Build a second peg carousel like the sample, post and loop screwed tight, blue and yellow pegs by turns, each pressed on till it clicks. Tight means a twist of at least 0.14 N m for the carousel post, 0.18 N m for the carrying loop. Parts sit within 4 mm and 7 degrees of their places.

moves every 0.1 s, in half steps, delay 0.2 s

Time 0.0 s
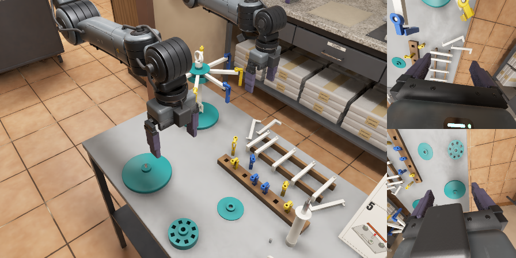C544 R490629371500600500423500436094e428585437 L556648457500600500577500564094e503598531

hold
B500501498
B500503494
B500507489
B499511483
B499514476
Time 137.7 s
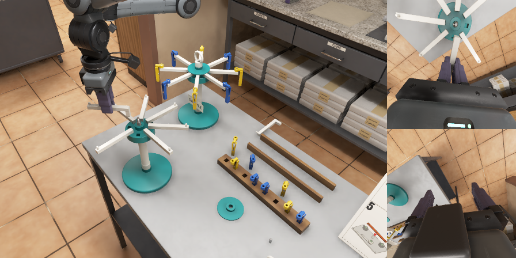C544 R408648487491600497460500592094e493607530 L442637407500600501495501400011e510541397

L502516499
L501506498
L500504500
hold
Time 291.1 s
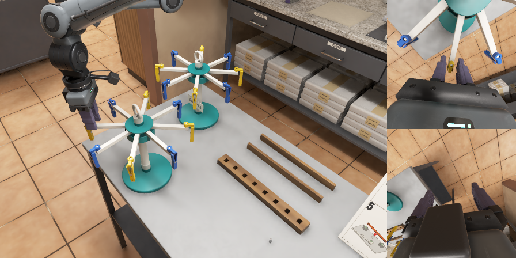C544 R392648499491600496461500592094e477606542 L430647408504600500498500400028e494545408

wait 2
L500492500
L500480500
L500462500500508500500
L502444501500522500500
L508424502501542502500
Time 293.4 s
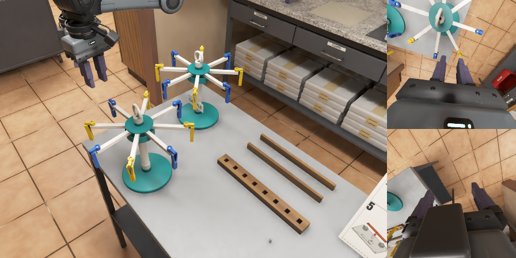C544 R392648499491600496461500592094e476607542 L439614411500600500434500425028e506518394

hold
hold
hold
hold
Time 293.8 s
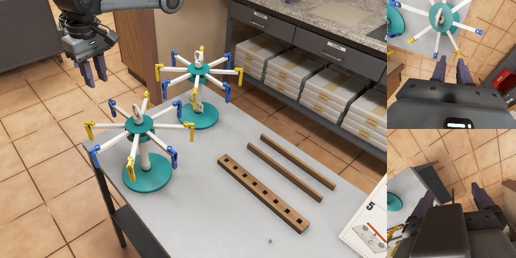C544 R392648499491600496461500592094e476607542 L439614411500600500434500425028e506518394

done
